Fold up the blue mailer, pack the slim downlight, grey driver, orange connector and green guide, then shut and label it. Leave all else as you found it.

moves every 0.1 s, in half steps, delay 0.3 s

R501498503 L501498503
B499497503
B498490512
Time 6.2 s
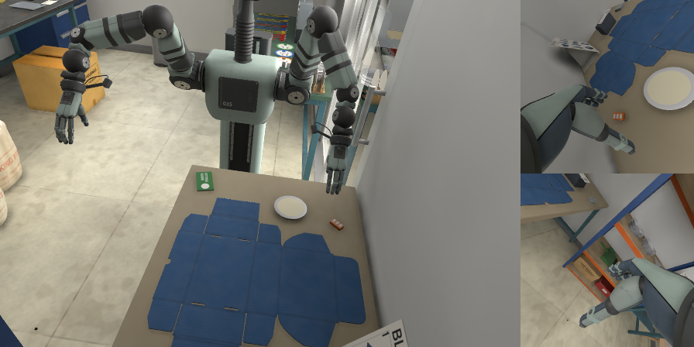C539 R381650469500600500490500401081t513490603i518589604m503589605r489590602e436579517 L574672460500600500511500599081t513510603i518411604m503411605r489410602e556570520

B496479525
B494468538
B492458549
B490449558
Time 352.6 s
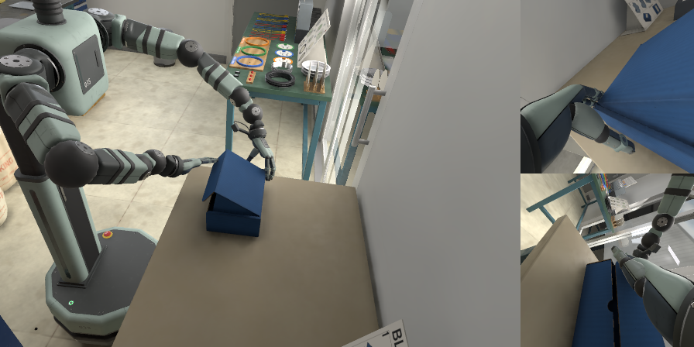C539 R472684463544590503546475585025t547587563i522621581m503627587r486622582e423609381 L517687483474590464420501559081t512510603i518410604m503410606r490410602e453611544

R511500501505504507500r495499500
R507500499503504506500r495499500
Rm500502498r494499500 Li501506502
R503500499r494499499
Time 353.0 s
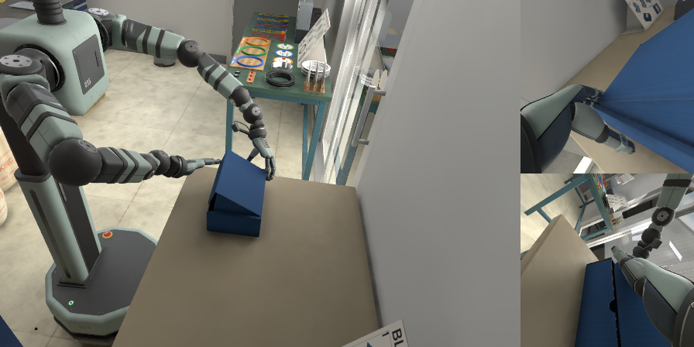C539 R474685463540591505548474583025t547587563i522621581m503628587r487621583e424609382 L517687483474590464419501559081t512510603i518408603m503410606r490410602e453611544

Rr494499499
Rr494499499 Li501505502
Rr494499498
hold
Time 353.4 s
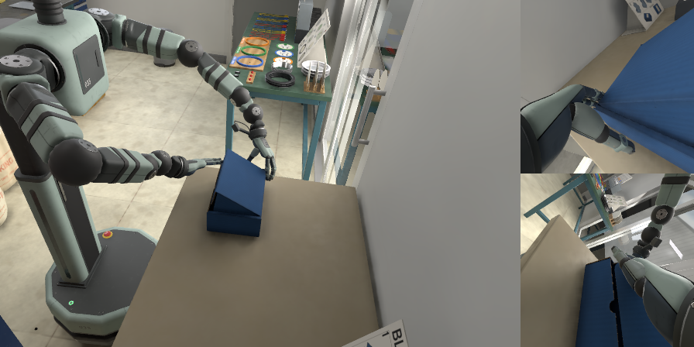C539 R474685463539592506549473583026t547587563i522621581m503630585r486621583e424608382 L518686483475590464419501559081t512510603i517411604m503410606r490410602e453611544

R499504502502504505500r495499498 Li501503501
R496508502504504509500r495498501
R495510504505504512500r496497503
R495510504506504513500
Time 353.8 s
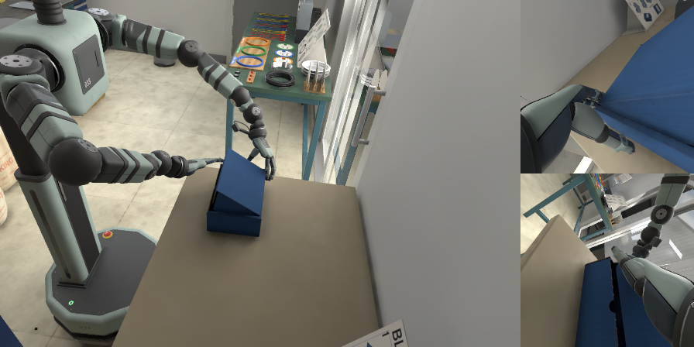C539 R474685463539592507550473583026t547587563i522621581m503630584r484624577e424608382 L518686483475590464419501559081t512510603i517411604m503410606r490410602e453611544

R495512504506506513500r497495505
R494512503506506513500r497495506
R493510505508506514500r497495506
R494510506510506515500r497496506
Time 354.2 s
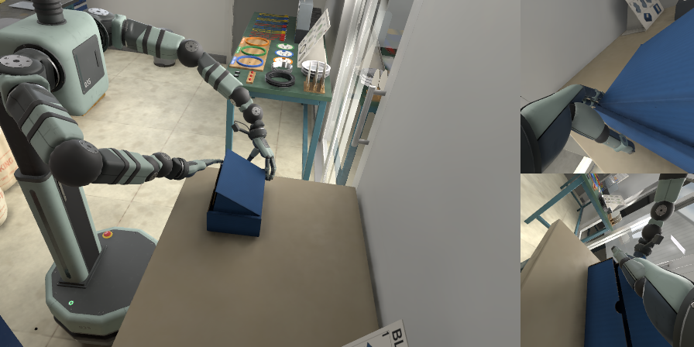C539 R473687464533594511553472580026t547587563i522621581m503630584r484624576e424609382 L518686483475590464419501559081t512510603i517411604m503410606r490410602e453611544

R494510506510506515500
R493508505508506514500r496496505e499510502
R493508505508504514500r496498502
R494506503508504514500r496497503 Li502503501
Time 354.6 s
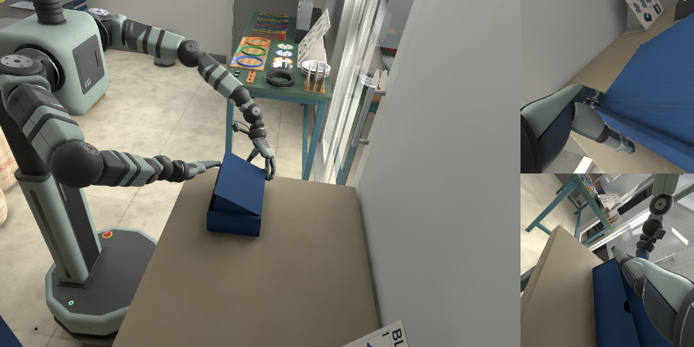C539 R471689465525595516557472577026t547587563i522621581m503630584r485622581e424611383 L518686483475590464419501559081t512510603i517411604m503410606r490410602e453611544

R496504502506504510500
Li501502501
Rr497499501
Li501501500
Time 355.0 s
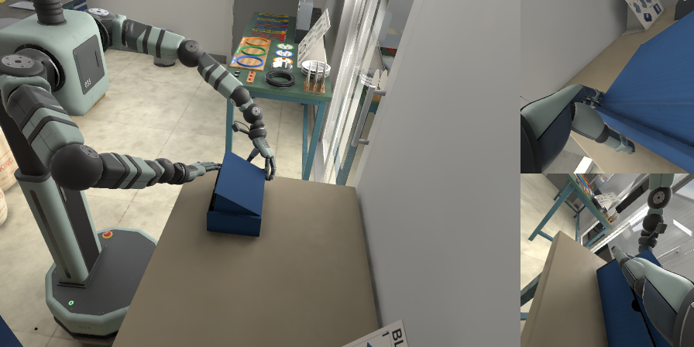C539 R470691466519596521560472575026t547587563i522621581m503630584r485620583e424612383 L518686483475590464419501559081t512510603i518412605m503410606r490410602e453611544

Rr498500500 Li501501500
R500498500498500499500
R501500498494498494500r498500500 Li501500500
R502502497490498490500
R505502496487496486500r499500501 Li500500501
